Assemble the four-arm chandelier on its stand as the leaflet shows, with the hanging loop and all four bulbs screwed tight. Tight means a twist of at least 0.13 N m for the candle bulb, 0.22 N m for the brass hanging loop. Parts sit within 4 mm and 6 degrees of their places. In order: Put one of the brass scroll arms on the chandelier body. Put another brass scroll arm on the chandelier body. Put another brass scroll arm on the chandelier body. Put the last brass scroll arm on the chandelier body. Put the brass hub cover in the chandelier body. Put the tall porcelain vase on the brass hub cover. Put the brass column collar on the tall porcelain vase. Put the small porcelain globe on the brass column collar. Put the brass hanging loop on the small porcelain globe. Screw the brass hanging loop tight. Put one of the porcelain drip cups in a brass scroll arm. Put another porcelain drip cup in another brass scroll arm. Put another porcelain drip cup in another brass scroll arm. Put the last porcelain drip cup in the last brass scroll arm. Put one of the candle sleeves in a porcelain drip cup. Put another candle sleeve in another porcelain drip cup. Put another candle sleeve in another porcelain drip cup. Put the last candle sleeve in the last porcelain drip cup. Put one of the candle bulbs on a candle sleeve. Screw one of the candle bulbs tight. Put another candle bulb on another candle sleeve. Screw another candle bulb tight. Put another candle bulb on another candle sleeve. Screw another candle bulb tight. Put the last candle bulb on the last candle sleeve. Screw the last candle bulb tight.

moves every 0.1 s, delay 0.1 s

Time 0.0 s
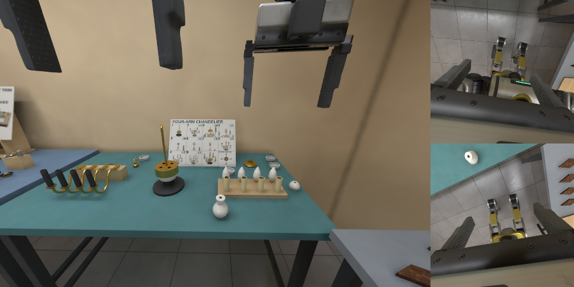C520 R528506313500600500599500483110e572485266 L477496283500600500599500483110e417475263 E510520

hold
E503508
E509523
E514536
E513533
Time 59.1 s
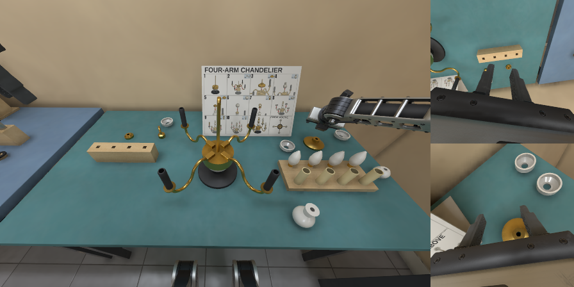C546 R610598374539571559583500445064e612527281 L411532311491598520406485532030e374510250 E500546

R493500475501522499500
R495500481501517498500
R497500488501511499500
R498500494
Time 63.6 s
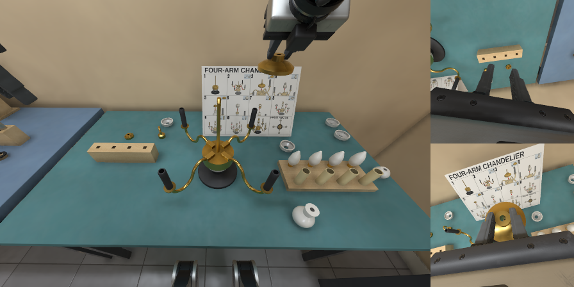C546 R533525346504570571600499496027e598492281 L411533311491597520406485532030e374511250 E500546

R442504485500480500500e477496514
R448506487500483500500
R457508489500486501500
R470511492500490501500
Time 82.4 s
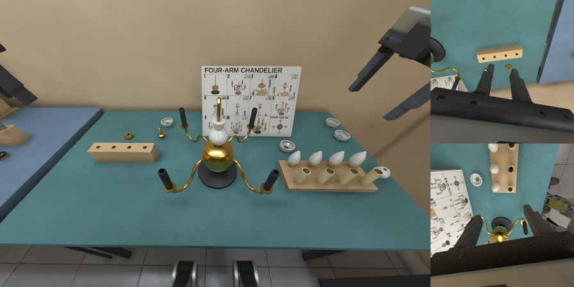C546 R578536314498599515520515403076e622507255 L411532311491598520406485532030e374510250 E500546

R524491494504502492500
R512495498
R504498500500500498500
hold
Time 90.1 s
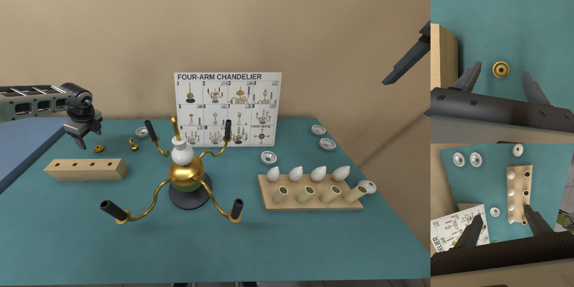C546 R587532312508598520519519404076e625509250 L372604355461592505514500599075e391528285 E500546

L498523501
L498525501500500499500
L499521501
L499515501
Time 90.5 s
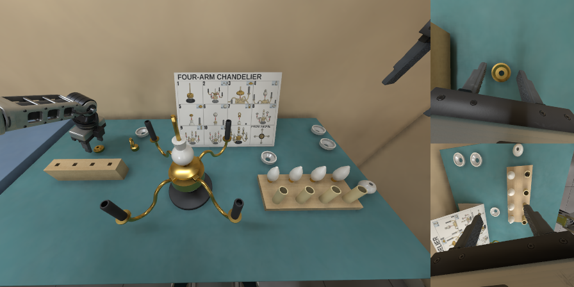C546 R587532312508598520519519404076e625509250 L371613356462592506514500599057e393533287 E500546

L499508500
L500503500
hold
L500500500500501500460
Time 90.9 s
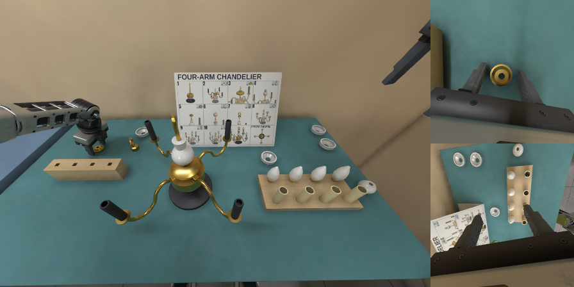C546 R587532312508598520519519404076e625509250 L371617356462592506514499599057e394536288 E500546

L500500500500501500460
L500500500500500500460
hold
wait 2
L500489500e498490498
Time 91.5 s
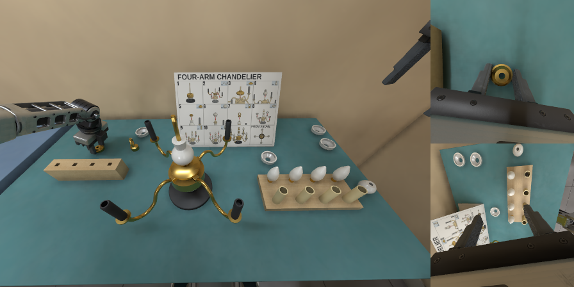C546 R587532312508598520519519404076e625509250 L371617356462592506514499599039e394536287 E500546

L503477499500501500500
L514466495500506500500
L526461491500511500500
L535462487500514500500
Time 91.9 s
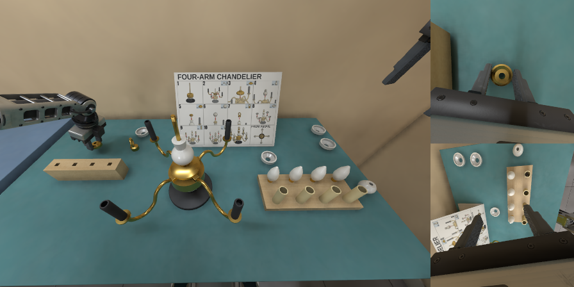C546 R587532312508598520519518404076e625509250 L374608355462592508518499598039e391529285 E500546

L541466484499517500500
L544468483499519500500
L545468484500519500500
L546469484500519500500e495484488
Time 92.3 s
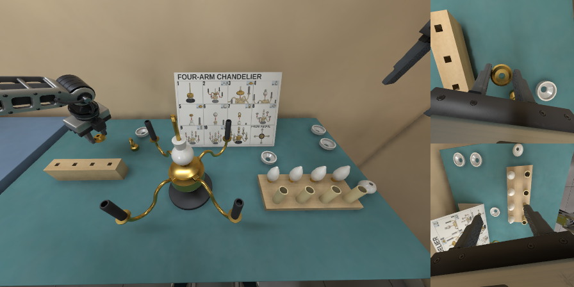C546 R587532312508598520519518404076e625509250 L391592349465592517542499591039e384519276 E500546

L546469483499519500500
L545468483499519500500
L545468484500519500500
L546468484500519500500
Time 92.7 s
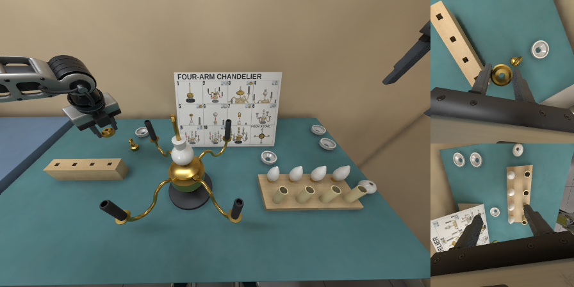C546 R587532312508598520519518404076e625509250 L411578341471592527567499575039e383513271 E500546

L547468483499519500500
L546468483499519500500e509481503
L546468483499519500500e511479504
L546468483499519499500e513480506
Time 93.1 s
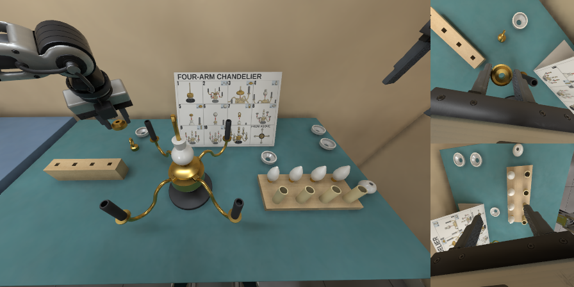C546 R587532312508598520519518404076e625509250 L431564334479592534585500552039e385506272 E500546

L546468484500519499500
L546468483500519500500
L546468483500519500500
L546467483500519500500
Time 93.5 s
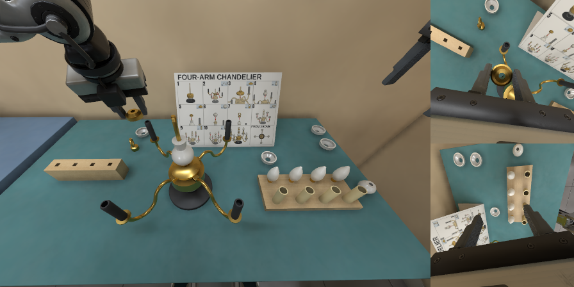C546 R587533312508598520519519404076e625509250 L451550326490592538597500526039e392498274 E500546

L546468483499519500500e523478506
L544473483499518499500
L540479485500516499500
L526494490500511500500
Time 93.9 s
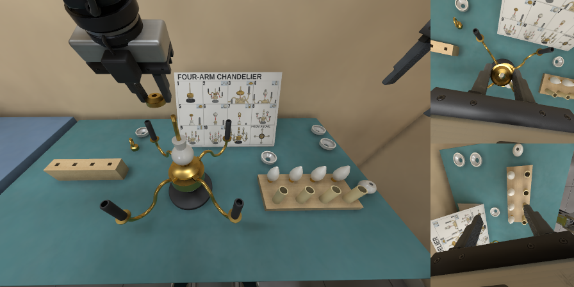C546 R587532312508598520519519404076e624509250 L471536318501592539600500497039e401489278 E500546

L512508496500506500500
L504509499
hold
hold
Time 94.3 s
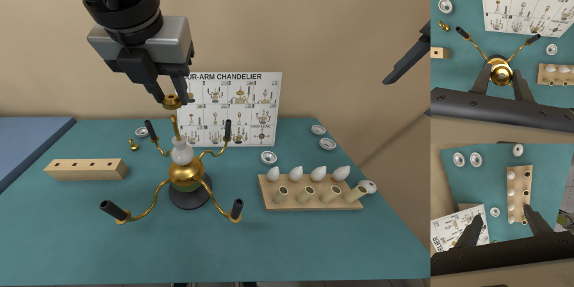C546 R587532312508598520519519404076e625509250 L479537316505592539599500486039e405488280 E500546

hold
L499501500
L499502498
L500502497
L500502496
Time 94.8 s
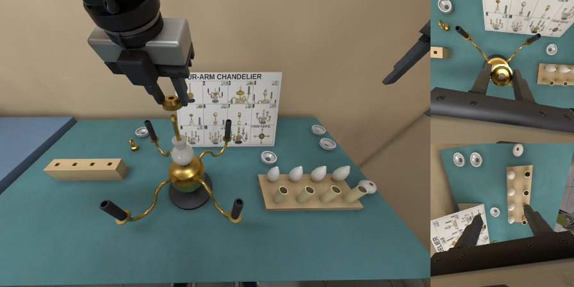C546 R587532312508598520519519404076e625509250 L479537315505592539599500486039e405488280 E500546

L500502496499500499500
L499502496
L499503496
L500503496
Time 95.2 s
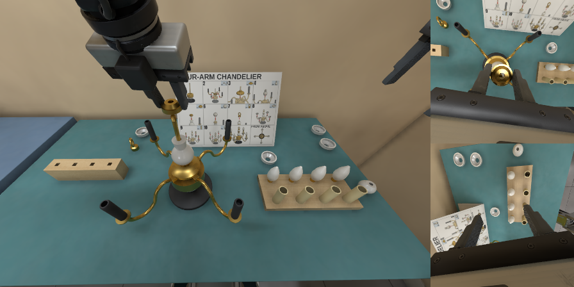C546 R587532312508598520519519404076e625509250 L478538314506592538599499486039e404489280 E500546

L500503496
L500504498
L500505499
L500505500
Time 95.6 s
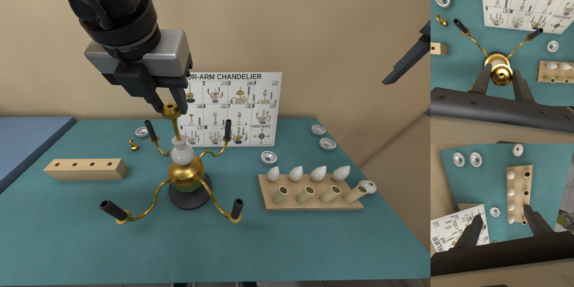C546 R587532312508598520519519404076e625509250 L478540312506592538599499486039e404489280 E500546

L500505500
L500505500
L500505500
L500503500
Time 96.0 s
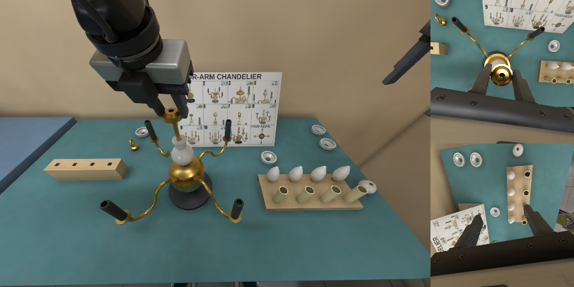C546 R587532312508598520519519404076e625509250 L478542312506592538599499486039e404490280 E500546

L500501500
hold
hold
L500511500e500500501
L500522500e500504504
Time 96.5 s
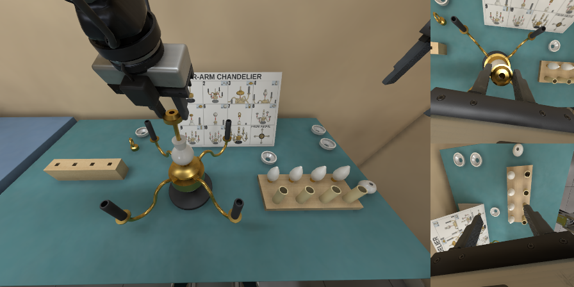C546 R587532312508598520519519404076e625509250 L478543312506592538599499486039e404490281 E500546

L500527500e501508506
L500526500e501509507
L500521500e501507506
L500514500500500500517
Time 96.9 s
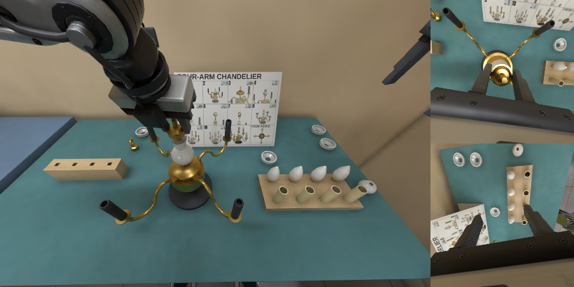C546 R587532312508598520519519404076e625509250 L478553312506592538599499486039e404493283 E500546

L500507500
hold
hold
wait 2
R505509500498505501504 L500490499
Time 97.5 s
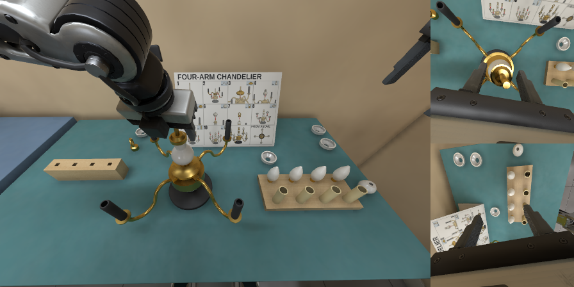C546 R587532312508598520519519404076e625509250 L478557312506592538599499486056e404494284 E500546

R512520499496511501500 L500479499
R519533499494518502500 L500470498
R524542499493524502500 L498466498
R528547499492527501500 L491466498499497499500
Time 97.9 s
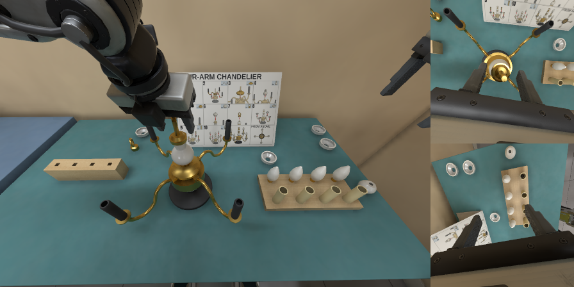C546 R592541312509599513503513401080e626513249 L478549312506592538599499486056e404492282 E500546

R528548499492527500500 L481470498498493499500e487494483
R527548499492527498500 L465480499496488498500e477502478
R528548499492527497500 L452490500495484497500e468512475
R528547499492527496500 L445495501495481497500e467518474
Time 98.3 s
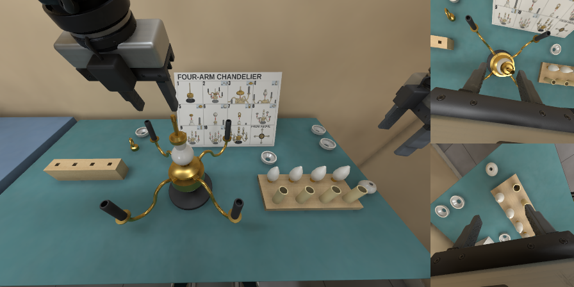C546 R604562311511599497462501408080e627520248 L470537311504593535600497497056e397490274 E500546

R528547498492527495500 L445497500495480498500e470519474
R528548498492527494500 L445497500496480498500e474520474
R527547499493526493500e496507518 L445496501496480498500e477521475
R525543500494524492500e495510520 L444497501496480499500e481520477
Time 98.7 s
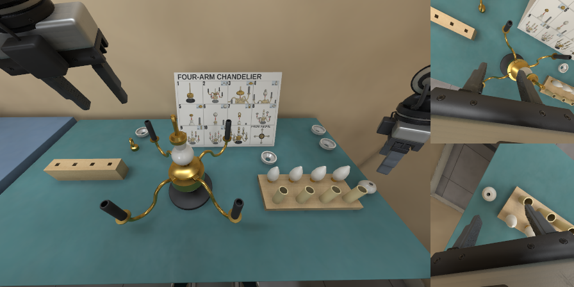C546 R617584310513597478427494432080e626522253 L445535311499596529596493526056e383499262 E500546

R523539500494521492500e494511521 L445497501496481499500e484519479
R517529500496515493500e495510516 L449497501497482500500e488515482
R511519500498510495500 L454497501497483500500
R505508500499505498500 L466497500498487500500
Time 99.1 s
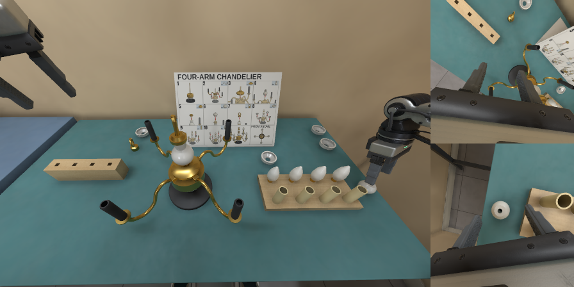C546 R627601310515593465409499458080e624526261 L422533311495597523585492553056e376507253 E500546

R501502500 L478498500499492501500
L489499501500496501500
hold
hold
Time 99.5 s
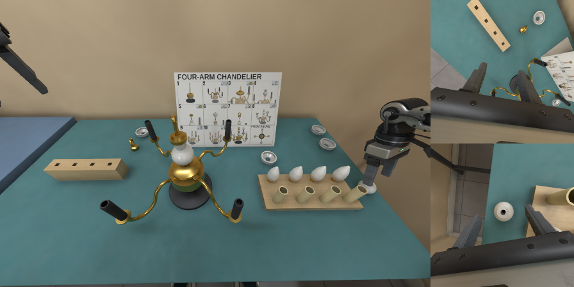C546 R628603310515592464407500463080e623527263 L411532311492598520577493564056e374510250 E500546

hold
hold
R501508499500500500483
R501517498
R501523497
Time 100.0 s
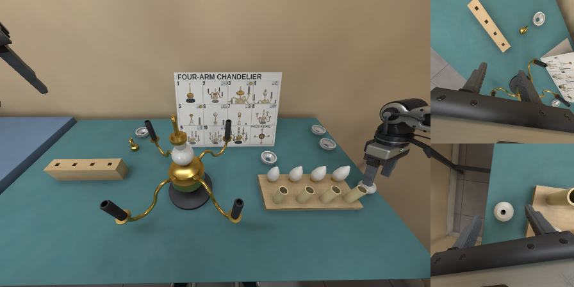C546 R628604310515592464407500463075e623527263 L411532311492598520577493564056e374510250 E500546

R501525497
R501522497
R501516498501500500500
R500508499
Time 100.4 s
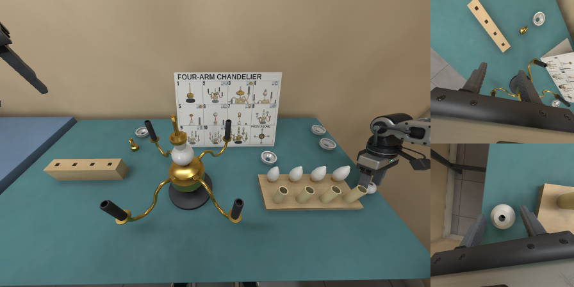C546 R629614309515592463407500463063e622530265 L411532311492598520577493564056e374510250 E500546

hold
hold
R500500500500500500460
R500500500500500500460
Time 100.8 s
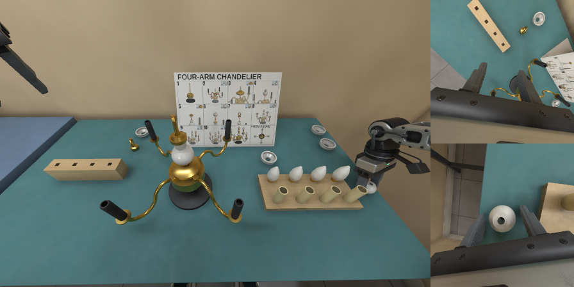C546 R629616308515592464407500463063e622531265 L411532311492598520577493564056e374510250 E500546

R500500500500500500460
R500500500500500500490
R500500500500500500490
R500500500500500500490
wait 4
R500489500
R498476500500501500500
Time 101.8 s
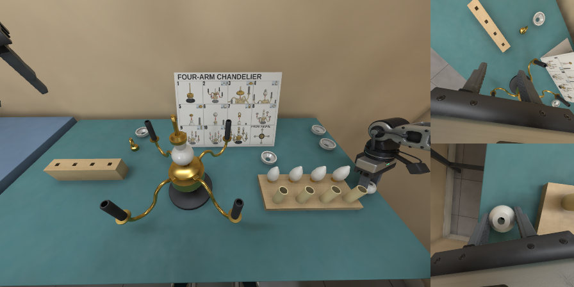C546 R629616308515592464407500463044e622531265 L411532311492598520577493564056e374510250 E500546

R491463501500504500500
R483454500500507500500
R475450500499510500500
R471450500499513500500
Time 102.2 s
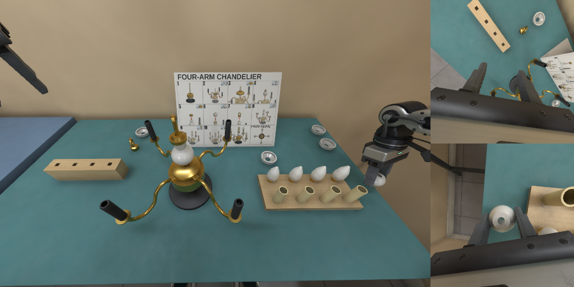C546 R625601309513592464405501468044e624527260 L411532311492598520577494564056e374510250 E500546

R469451501499514500500e499487499
R468452500499514501500e498485501
R467451500499514501500
R468451500499514500500
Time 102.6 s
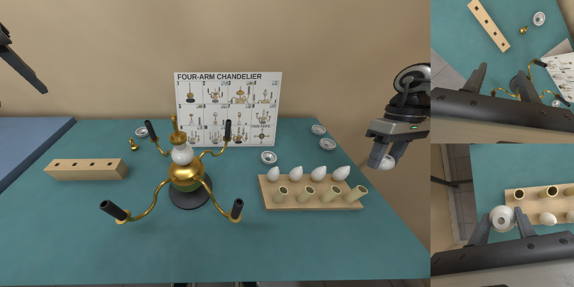C546 R612579309505592462401500488044e624522259 L411532311492598520577494564056e374510250 E500546

R468452501500514500500
R468452501500514500500e493478506
R468452500499514501500e490468505
R467452500499515501500e488466504
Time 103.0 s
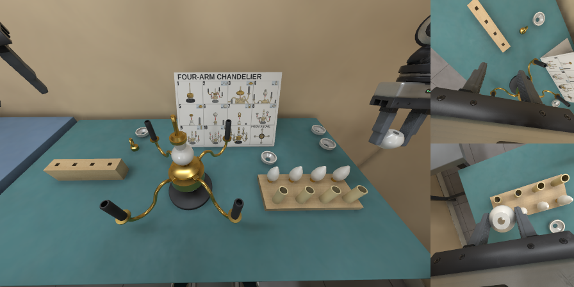C546 R597558309497592462400500509044e622515262 L411532311492598520577494564056e374510250 E500546

R464455501500516500500e487471506
R460458501500517500500e486475507
R456463501499519501500
R452467501500521501500
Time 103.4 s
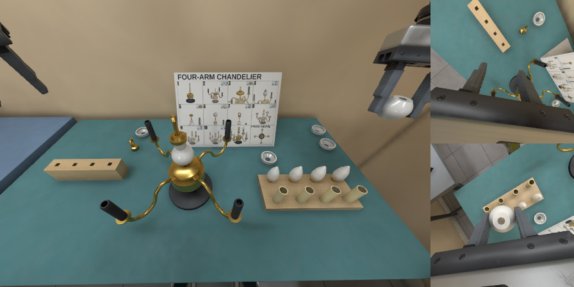C546 R581538309488592464406500533044e616501264 L411532311492598520577494564056e374510250 E500546

R448473502500523500500
R445478501500524500500
R443485501500525501500e483479503
R442490502500526501500
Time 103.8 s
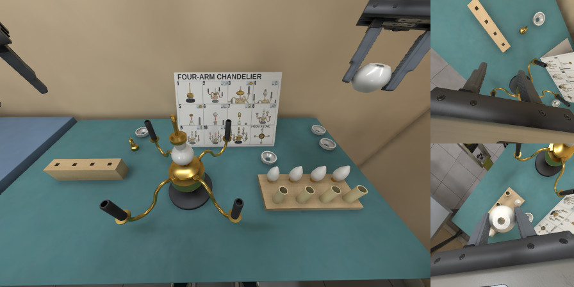C546 R559525309476592470422500563044e610492267 L411532311492598520577494564056e374510250 E500546

R442495502500527501500
R441498502500527501500
R441500502500526500500
R442500503500526500500e471476502
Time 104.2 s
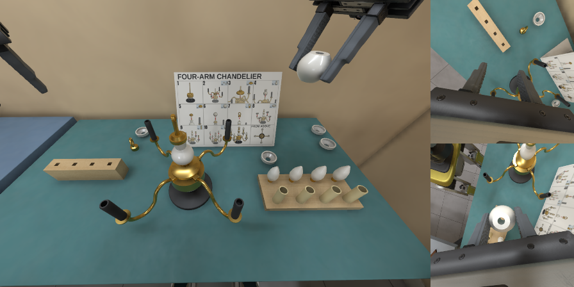C546 R533522310466592481453500588044e601483269 L411532311492598520577494564056e374510250 E500546

R442500503501526501500e467475500
R442501502501526501500e463476499
R442501502500526501500e458477498
R443502503500526501500
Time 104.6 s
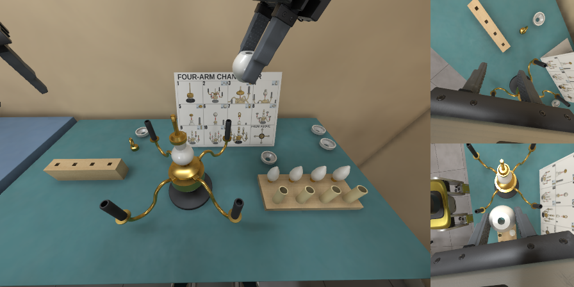C546 R507522310462592496491500600044e586473269 L411532311492598520577494564056e374510250 E500546

R443504503501525500500
R446507503501524500500
R459518502501518501500
R475529502501511501500
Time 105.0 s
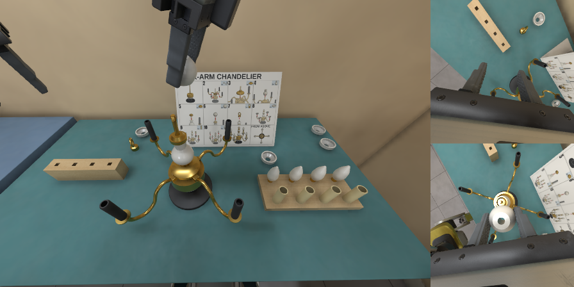C546 R482524311464593511529500596044e563464267 L411532311492598520577494564056e374510250 E500546

R489528502500505501500 L501500500
R497521501
R501512500
hold
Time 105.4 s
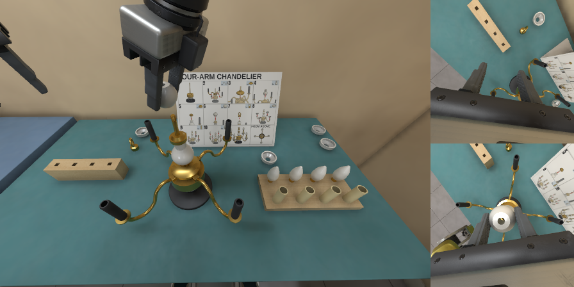C546 R475535311464592515539501592044e555464268 L411532311492598520577494564056e374510250 E500546

hold
hold
R500500500
R502502500
R503504499
